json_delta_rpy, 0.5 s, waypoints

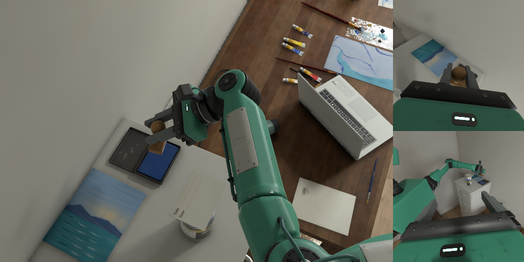R 458 -96 477, -26 93 -26, 96 28 3, 110. L 542 739 167, 21 80 -56, 97 -26 -1, 30. Camera 59 837 981, 48 -20 -86, -34 -94 2

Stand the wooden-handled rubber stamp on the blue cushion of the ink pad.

{"right": {"position": {"x": 0.1, "y": 0.2, "z": -0.1}, "rotation": {"roll": 0.1, "pitch": 0.0, "yaw": 0.0}}, "left": {"position": {"x": 12.5, "y": 2.3, "z": -82.8}, "rotation": {"roll": -0.3, "pitch": 0.0, "yaw": 2.0}, "grip": 0.20}}
